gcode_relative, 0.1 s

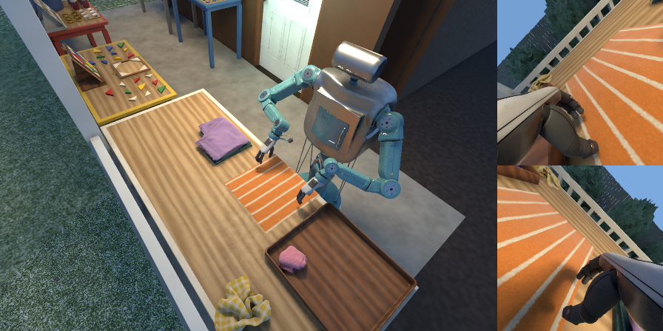R 436 -158 846, 0 0 -100, 100 -3 0, 56, tips 15 11 124, 21 82 125, 4 82 125. L 447 164 846, 0 0 -100, -100 3 0, 56, tips 15 -11 125, 21 -82 126, 4 -82 125. Base. Camera 1161 519 1970, -42 -48 -77, -78 63 4

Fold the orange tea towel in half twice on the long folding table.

T1 G91 G1 X-2.1 Y1.0 Z-1.6 A0.0 B-0.3 C-0.3 S56.3
T2 G91 G1 X-2.1 Y0.1 Z-2.0 A0.0 B0.0 C0.0 S55.9
